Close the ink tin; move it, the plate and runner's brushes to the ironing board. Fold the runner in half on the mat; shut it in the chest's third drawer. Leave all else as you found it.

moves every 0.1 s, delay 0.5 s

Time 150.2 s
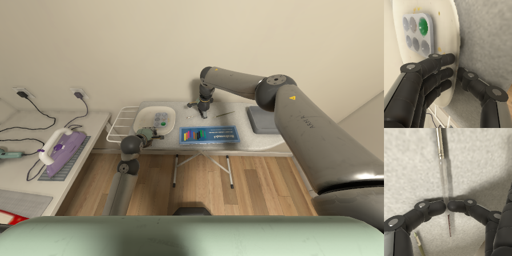C552 R513649395493598519465479591001t500488629i523592638m500507630r477591638e556554322 L443643350499569572501572431001t500519645i523500643m500500644r477500646e431636225 E500552

R500488498 L500498487t500506500i500483503m500483502r500481502
R501481498t500499500i500504497m500502500r500504497 L501498485t500505500m500488501
R503478495500499500500i500504496 L500495486501500500500t500504501i500495501m500493501
R507477487501495499500i500504496r500501499 L496482499507500500500e493499496
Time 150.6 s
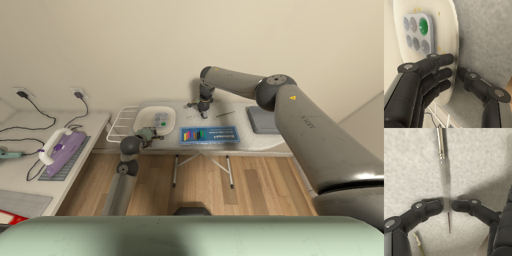C552 R513649395493598519465479591013t500483629i523593637m500514630r477596635e557554322 L443642349499569572501572431008t500523645i523497643m500498644r477498645e431636224 E500552

R511478478501491497500e528478498 L492470514513500500500t500500501e501501503
R516480470501487495500i500503498 L490464521516500500500t500498500m500499500r500499500e509502507
R518483466501485495500 L492467519515500500500t500497500i500499500e508502508
R520484463502484495500i500504497 L495479511510500500500t500496500e502501506
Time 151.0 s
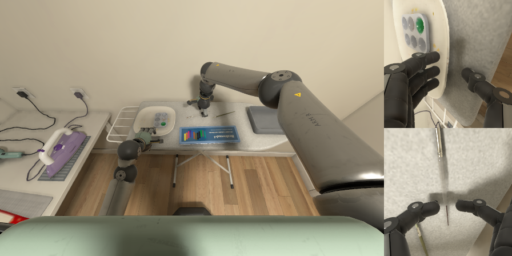C552 R514644395493598520464479591021t500480629i523597634m500518630r477602630e558551322 L443641344499569572501572431033t500530644i523479646m500479646r477479646e428635220 E500552

R520483463502484495500i500505496 L498492503t500496500
R519483463501484494500 Lt500496500
R518484463501485494500
R518484464501485495500
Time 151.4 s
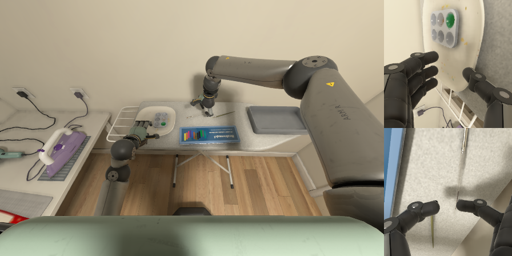C552 R519635385494598521450479584021t500480629i523597634m500519630r477602629e570542321 L440629350499555584501584445035t500531645i523478646m500477646r477477647e428635219 E500552

R519483463501484495500e525483485
R519484464501484495500
R518485465501485494500
R515488470501488495500
